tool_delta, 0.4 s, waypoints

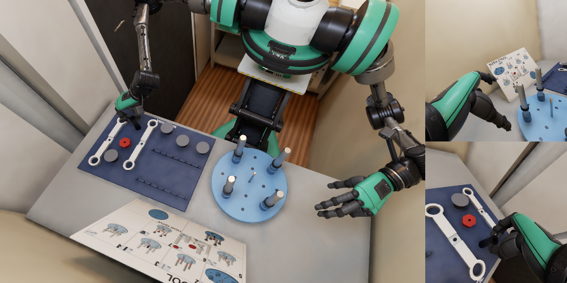R -301 716 464, 0 100 0, -100 0 -2, 18, tips 15 28 125, 24 61 126, 6 62 126, -10 41 66, -21 39 60. L 314 558 122, -58 81 -1, 62 45 64, 96, tips 15 12 123, 24 -105 124, 6 -106 125, -10 -40 66, -22 -39 60. Base. Camera 804, 2 89 45, 100 -2 0

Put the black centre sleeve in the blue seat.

R500500494500500500482t501513495i499493498m500495497r500500496l501501495 L500500500t500500500i500500500m500500500r500500500l500500500 B500500500
